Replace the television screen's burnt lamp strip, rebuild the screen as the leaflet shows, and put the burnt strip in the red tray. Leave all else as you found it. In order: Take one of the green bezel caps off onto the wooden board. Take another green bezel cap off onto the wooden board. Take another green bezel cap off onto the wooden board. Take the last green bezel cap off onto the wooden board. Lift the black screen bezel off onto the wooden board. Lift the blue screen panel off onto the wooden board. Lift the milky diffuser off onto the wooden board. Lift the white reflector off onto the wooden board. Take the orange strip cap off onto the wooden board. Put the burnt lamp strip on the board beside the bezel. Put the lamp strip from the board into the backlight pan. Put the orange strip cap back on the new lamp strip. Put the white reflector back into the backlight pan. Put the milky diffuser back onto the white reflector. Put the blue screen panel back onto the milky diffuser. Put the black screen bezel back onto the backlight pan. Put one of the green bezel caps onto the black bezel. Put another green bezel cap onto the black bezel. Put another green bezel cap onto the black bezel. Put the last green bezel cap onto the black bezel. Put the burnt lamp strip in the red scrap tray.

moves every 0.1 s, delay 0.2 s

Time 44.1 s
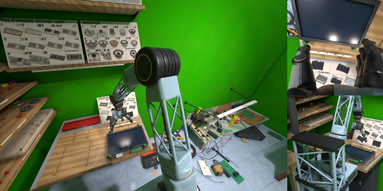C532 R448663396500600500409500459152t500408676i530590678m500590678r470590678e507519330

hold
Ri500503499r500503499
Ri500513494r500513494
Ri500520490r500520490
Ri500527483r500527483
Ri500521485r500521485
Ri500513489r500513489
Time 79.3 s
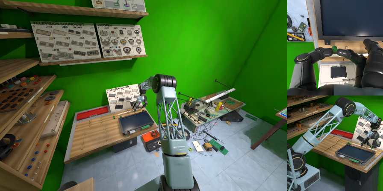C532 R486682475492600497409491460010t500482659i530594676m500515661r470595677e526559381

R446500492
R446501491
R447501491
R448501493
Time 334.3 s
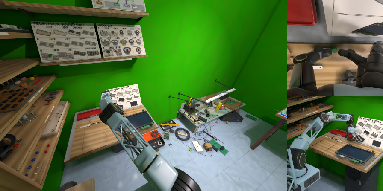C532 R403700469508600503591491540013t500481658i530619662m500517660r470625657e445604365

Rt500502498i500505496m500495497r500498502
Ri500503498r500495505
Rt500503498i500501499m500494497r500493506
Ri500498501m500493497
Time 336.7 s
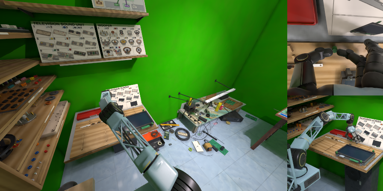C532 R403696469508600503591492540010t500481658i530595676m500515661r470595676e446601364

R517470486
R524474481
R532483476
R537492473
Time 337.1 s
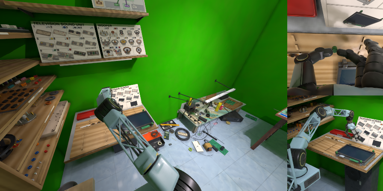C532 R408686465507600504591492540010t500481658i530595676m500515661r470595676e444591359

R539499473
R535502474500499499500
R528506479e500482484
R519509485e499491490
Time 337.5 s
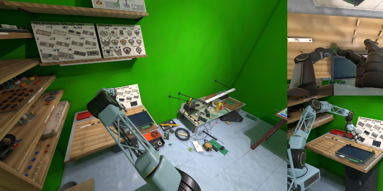C532 R425683453507600504591492541010t500481658i530595676m500515661r470595676e446569346

R510509492
R504506497
R501503499
R500502500
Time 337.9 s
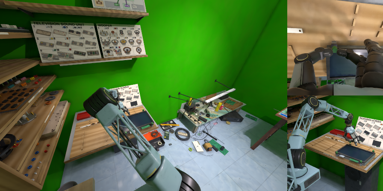C532 R431686448507600504591492541010t500481658i530595676m500515661r470595676e446566343

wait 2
R500500500
R500502500
R500504499
R500505499
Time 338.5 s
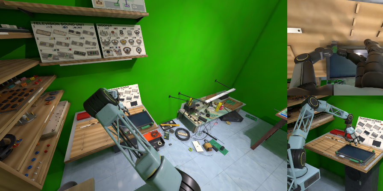C532 R431687448508600504591491541010t500481658i530595676m500515661r470595676e446567344

R500505499
R500506500
R500507499
R500506499
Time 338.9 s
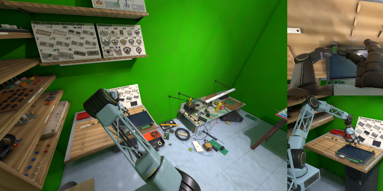C532 R431689448508600504591491541010t500481658i530595676m500515661r470595676e445568344

R500505499
R500507500
R500509500
hold
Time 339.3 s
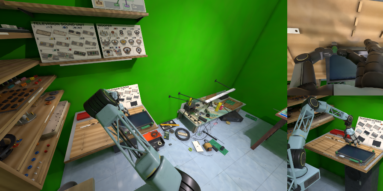C532 R431690448508600504591491541010t500482658i530595676m500515660r470595676e445568344

hold
R500501500
hold
R500501500
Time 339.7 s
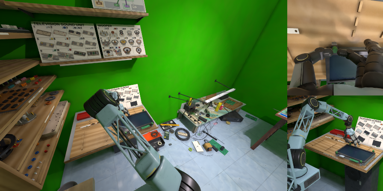C532 R431691448508600504591491541011t500482657i530595676m500516660r470595676e445568345

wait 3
Rt500505497m500490495
Rt500501500m500499500
Rt500499500m500501500
hold
Rt500498500m500502500
Rt500498500
Rt500496500i500502499m500505500r500502499
Rt500497500m500505500
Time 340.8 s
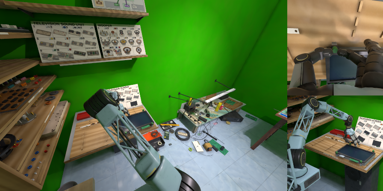C532 R431691448508600504591491541012t500481658i530595676m500516660r470595676e445568344

Ri500510495m500503500r500510495
Ri500518490r500518490
R500499500i500520488m500499500r500517490
R500497500i500516488r500514491
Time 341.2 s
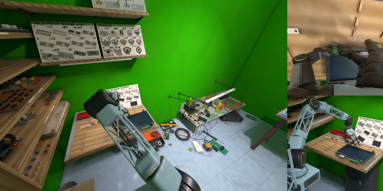C532 R431691448508600504591491541020t500478658i530599674m500521660r470598674e445568344

R500493500i500511492r500510493
R500489500i500507494r500508494
R497486499r500506495
R490486497r500504496
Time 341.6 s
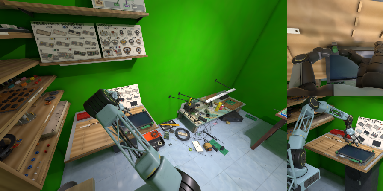C532 R431689448508600504591491541020t500477658i530620660m500520660r470618662e446568344

R480488494i500501499
R469492491
R460496489500501499500
R453500488r500501500
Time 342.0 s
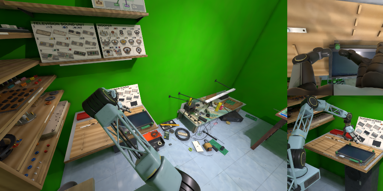C532 R425683446508600504591491541020t500477658i530624657m500520660r470624657e444566341

R450502486t500501500m500499500
R450502484t500503499i500497503m500495498r500497503
R450501483t500501500i500501500m500499500r500499501e482518490
R449502484500500500500t500503499i500498502m500496498r500499501
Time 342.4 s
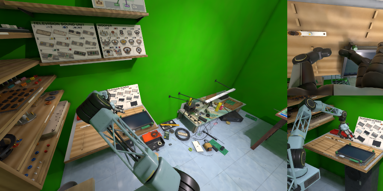C532 R408683441509600504591490540019t500477658i530624657m500520660r470626656e439571338

R448503486t500500501i500501499m500501501r500501499
R448502487500499500500
R449502486500499500500m500501501
R453504487500500500500t500501500r500502498
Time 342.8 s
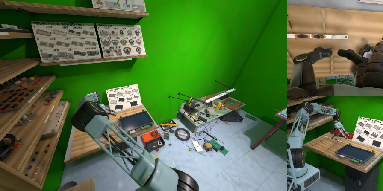C532 R386684435510599504591490540014t500480657i530622660m500517659r470624657e432580335

R460507489i500503497r500503497
R470510492
R479511494i500502498m500499500r500502498
R488509496t500503498i500501499m500495498r500501499
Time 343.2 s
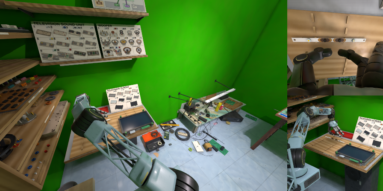C532 R366686429511599504591488540015t500480658i530622659m500518660r470622659e427592336

R495506498t500501500i500503497m500499500r500503497
R499503499i500505496r500504496
R500501500500500500500
Ri500503497m500501501r500505496
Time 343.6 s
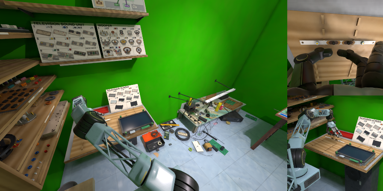C532 R360690427510599504591489540011t500481657i530621660m500515659r470621660e426598337

Rr500503497
Rr500503497
Rr500501499
R500499501
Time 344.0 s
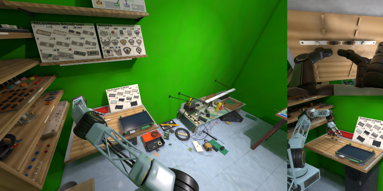C532 R360690427510599504591489540012t500481658i530625657m500517660r470624658e426598337

hold
hold
hold
R499505501
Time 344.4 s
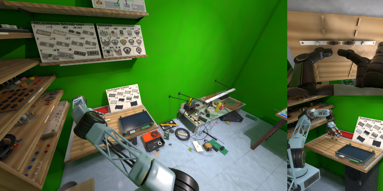C532 R360690427510599504591489540013t500481658i530625657m500517660r470625657e426599338

R499510502
R499516503
R499517503
R500517502
R500513501
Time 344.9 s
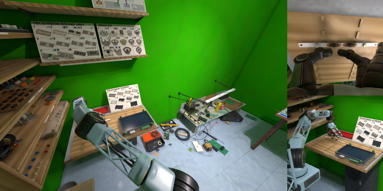C532 R359693428510599504591489540013t500481658i530625657m500517660r470625657e426601339

R500508500
R500504500
R500502500
Rt500502500m500498500
